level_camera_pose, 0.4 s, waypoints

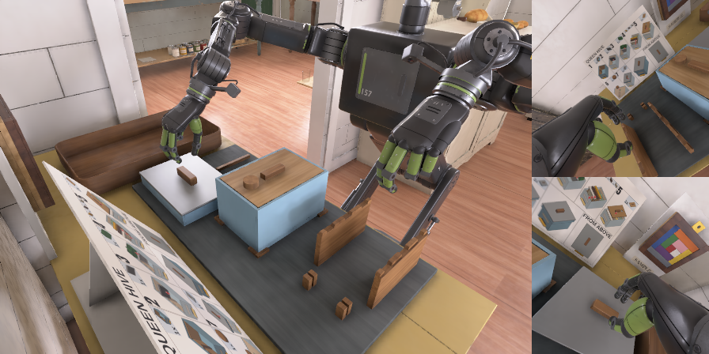R -198 427 708, -4 100 -2, -75 -4 -66, 32, tips 15 23 125, 24 70 126, 6 70 125, -10 40 66, -21 39 59. L 223 318 454, -2 100 0, 81 1 59, 39, tips 15 -20 124, 24 -74 125, 6 -73 126, -10 -40 66, -21 -39 59. Base. Camera 549, 0 57 82, 100 0 0
R451607427496600498425496434032t500500500i500500500m500500500r500500500l500500500 L556580363498600500581501559039t500500500i500500500m500500500r500500500l500500500 B500500500

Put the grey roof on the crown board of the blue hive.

R450614426496600497425495434032 L564578360500600500575500566038
